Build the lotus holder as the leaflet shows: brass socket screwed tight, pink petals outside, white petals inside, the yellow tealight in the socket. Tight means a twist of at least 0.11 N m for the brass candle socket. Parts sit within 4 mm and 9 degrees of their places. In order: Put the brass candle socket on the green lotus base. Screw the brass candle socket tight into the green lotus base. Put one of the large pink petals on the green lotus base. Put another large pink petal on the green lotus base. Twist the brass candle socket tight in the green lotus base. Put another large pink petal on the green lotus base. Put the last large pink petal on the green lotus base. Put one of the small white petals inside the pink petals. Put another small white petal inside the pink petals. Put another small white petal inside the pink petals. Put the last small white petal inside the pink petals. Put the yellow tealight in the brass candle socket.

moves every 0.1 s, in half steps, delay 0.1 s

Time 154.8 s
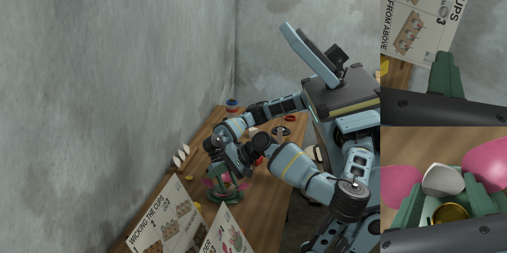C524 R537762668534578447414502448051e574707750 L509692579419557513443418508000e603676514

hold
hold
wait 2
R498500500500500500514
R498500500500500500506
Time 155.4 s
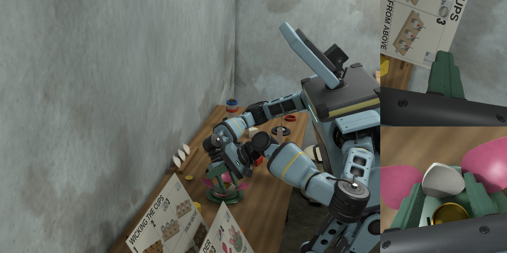C524 R537762668534578447415502448051e574707750 L509692579419557513443418508000e602676514

hold
hold
hold
R498494504
R495482512
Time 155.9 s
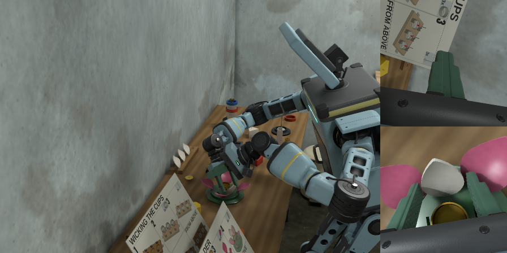C524 R537762669534578447415502448057e574707750 L509692579419557513443418508000e603676514

R485466525500504500500
R474452535504510500500
R468450542510524500500
R466460542514542497504
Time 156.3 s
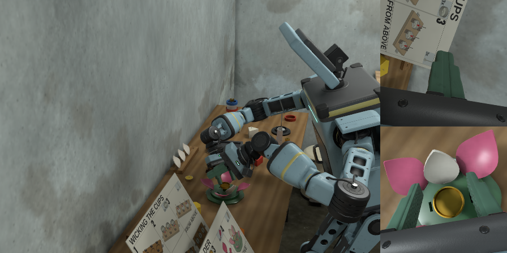C524 R531753676529580447410504457057e574701756 L509692579419557513443418508000e603676514

R464466542518554497500
R462466544520558497500
R462466544522558497500
R464468546522558497500
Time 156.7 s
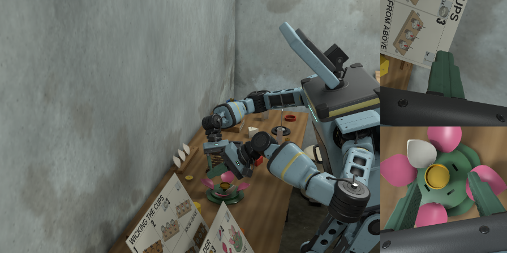C524 R523746685508587452400508498061e576694764 L509692579419557513443418508000e603676514

R464466546520558497500
R464466548520558497500
R462470548520558499500
R462474548518560499500
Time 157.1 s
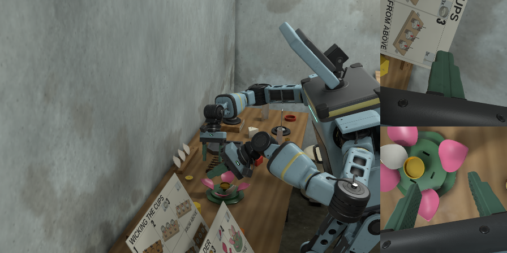C524 R514738697488594468412505547061e577687768 L509692579419557513443418508000e603676514

R462482550514560501500
R460488552510560506500
R460500552504562510500
R460508552501562514500
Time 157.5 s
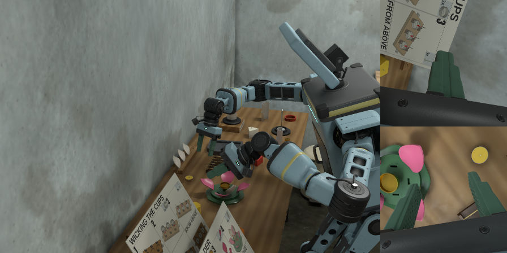C524 R506736706474595481438498578061e578684770 L509692579419557513443418508000e603676514

R460516552499560516500
R459520554497560518500
R459522554495560518500
R459522554495558520500e506512502
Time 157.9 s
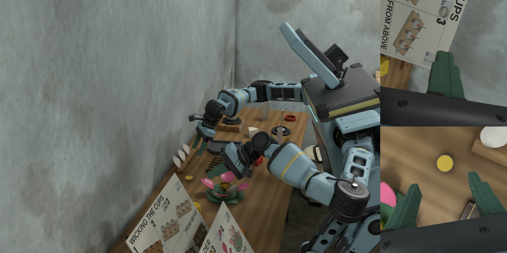C524 R498739718456590495479495598061e580687772 L509692579419557513443418508000e603676514

R461520554497558520500
R462520552497558520500
R466530546497548516500
R466538538497536512500
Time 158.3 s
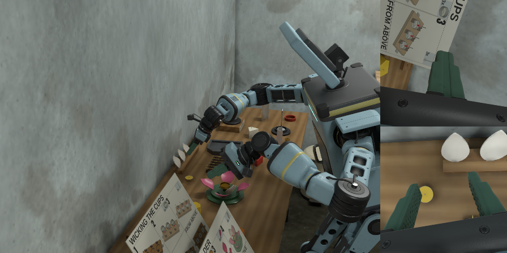C524 R489744729445582513520498598061e580690770 L509692579419557513443418508000e603676514

R471542525498522506500
R481536511
R488522505
R496508500500500502500
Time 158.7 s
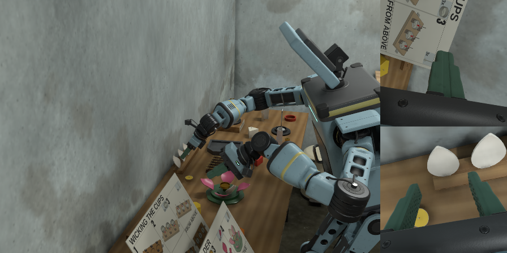C524 R484752732444581517529500596061e578694766 L509692579419557513443418508000e603676514

R500502500
hold
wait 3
R502500502
hold
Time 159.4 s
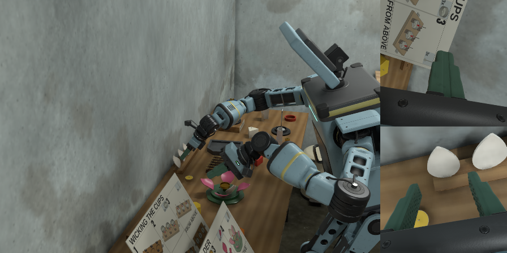C524 R484752732444581517529500596061e579695767 L509692579419557513443418508000e603675514

hold
hold
R492506500
R486514503
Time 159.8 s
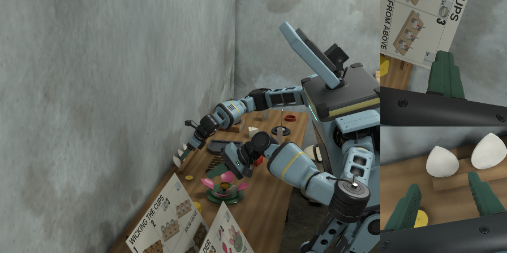C524 R484752733444581517530500596061e578695766 L509692579419557513443418508000e603675514

R478524505
R474530507
R474532507
R478530507
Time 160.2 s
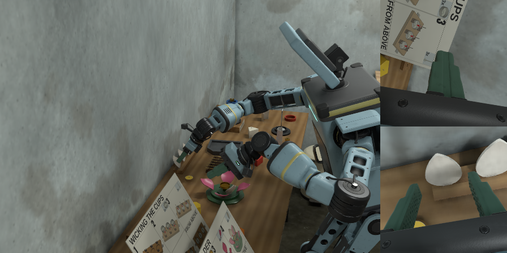C524 R479759734444581517529500596061e576697762 L509692579419557512443418508000e603676514

R482524507
R486518505
R492510502
R498506500
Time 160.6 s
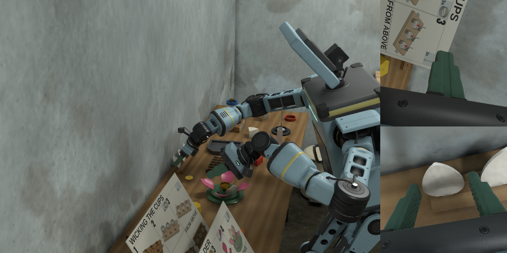C524 R476763735444581517529500596061e575699758 L509692579419557513443418508000e603675514

R500502500
hold
R500500500500500500460
R500500500500500500460
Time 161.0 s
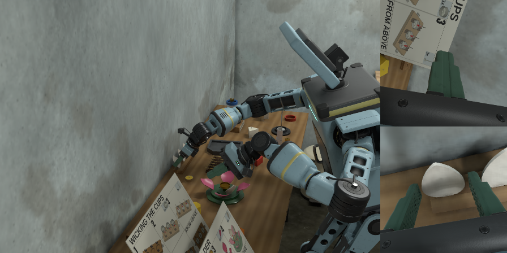C524 R476763735444581517529500596056e575699758 L509692579419557513443418508000e603675514

R500500500500500500460
R500500500500500500490
R500498500500500500490
R500492500500500500490
R500486500
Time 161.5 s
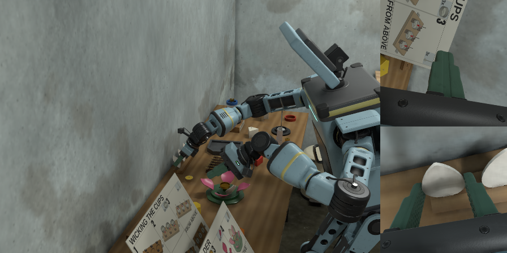C524 R476762735444581517529500596051e575699758 L509692579419557513443418508000e603676514

R500480500
R500478500
R500478500
R500482500
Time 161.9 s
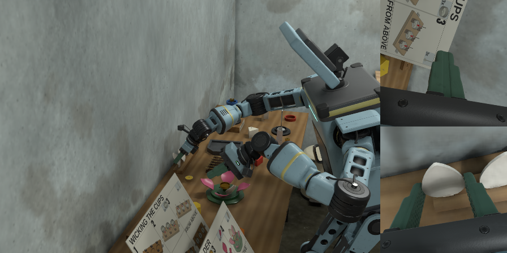C524 R476758735444581517529500596051e575697760 L509692579419557513443418508000e603675514

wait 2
R500500500
hold
R500498500
R500490500
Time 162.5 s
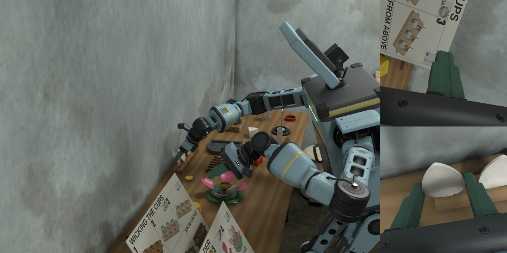C524 R476757735444581517529500596051e575697760 L509692579419557513443418508000e603675514

R500478500
R500462500e496476510
R500454500
R500458500
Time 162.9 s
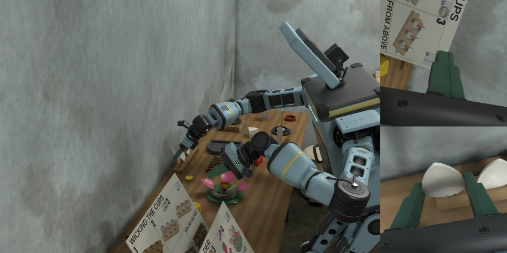C524 R476751735443581518529500596051e574692762 L509692579419557513443418508000e603676514

R500472500
R500486500
hold
hold
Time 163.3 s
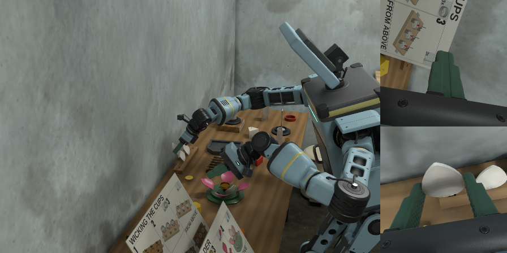C524 R476745735444581518529500596051e574691763 L509692579419557513443418508000e603676514

hold
Re498492500
Re494478500
Re492466500
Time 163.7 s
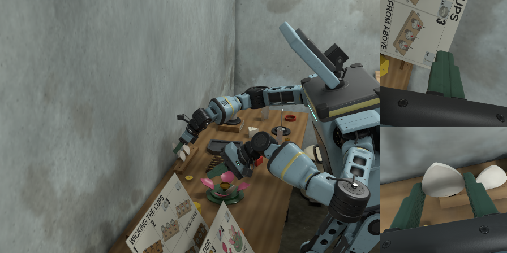C524 R476745735444581518530500596051e574689763 L509692579419557513443418508000e603676514

R500500498e492464500 L500500500
Re490464498
R500500498498500498500e492464496
Re492464494
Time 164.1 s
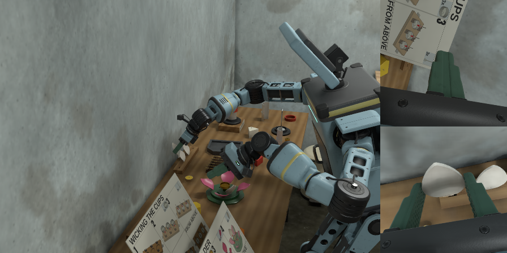C524 R476746735444581517529500596051e572681762 L509692579419557513443418508000e602676514

Re492464492
Re492466490
hold
Re496488496
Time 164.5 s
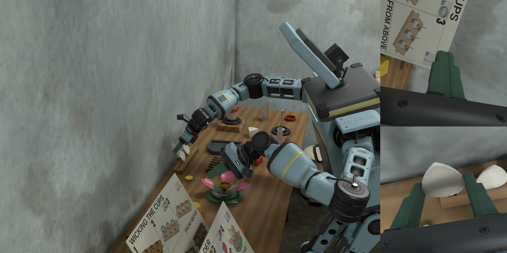C524 R476745735444581517529500596051e571674761 L509692579419557513444418508000e603675514

hold
hold
hold
hold
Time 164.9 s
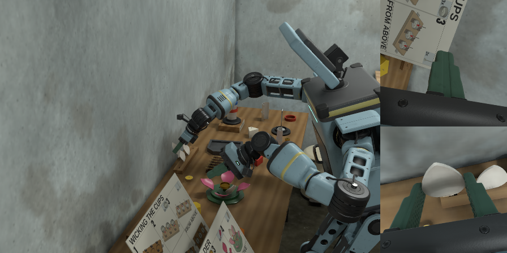C524 R476745735444581517529500596051e570673761 L509692579419557513443418508000e602676514

R508494492500504500500
R519484479500508500500
R534468458502516500500
R549456440502524498500
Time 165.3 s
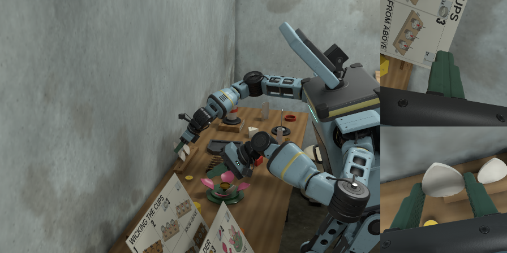C524 R480742731445581521536500593051e570671761 L509692579419557513443418508000e602676514

R562446425500530498500
R570446416502532498500
R576456410502534498500e475468449
R580472406502538500500e471476435
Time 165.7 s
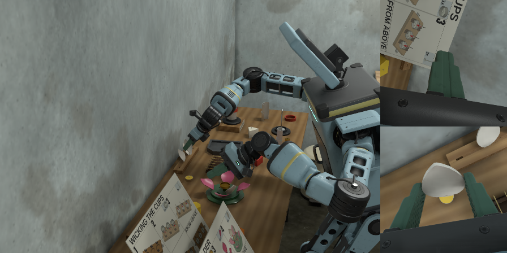C524 R494731713451581533556500583051e567664754 L509692579419557512443418508000e602676514

R582496406504538500500e468494423
R582516406504536500500
R580532406504536502500
R576544410504534502500
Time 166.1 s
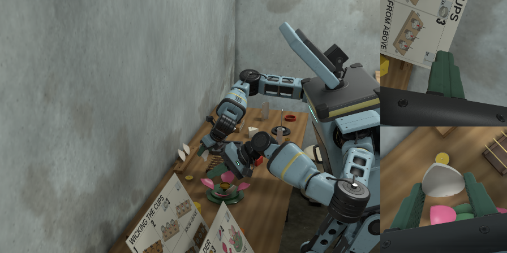C524 R512733693461579547577500564051e560666736 L509692579419557512443418508000e602676514

R563552427504526502500
R544556450504518502500
R523550475502510502500
R508538492
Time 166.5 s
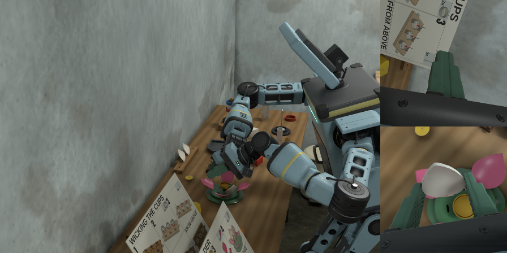C524 R522744682467577555585500552051e558675723 L509692579419557512443418508000e602676514

R500520500
hold
hold
hold
R505500514498500498500
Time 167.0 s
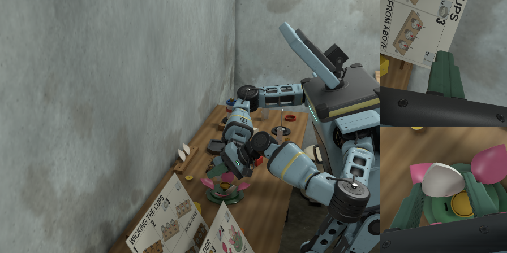C524 R522746682467577554585500552051e558677722 L509692579419557513443418508000e602676514

R509506528
R510524534
R509542530498498498500
R507544518
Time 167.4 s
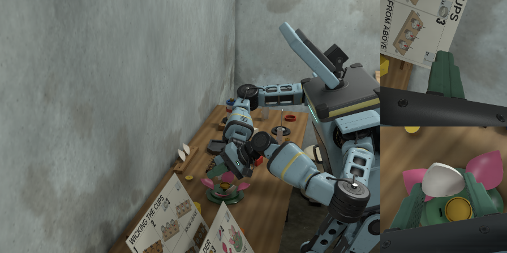C524 R523750687467578553585500552051e559679728 L509692579419557513443418508000e602676514

R502536506500500500500
R500520500
R500508498
hold
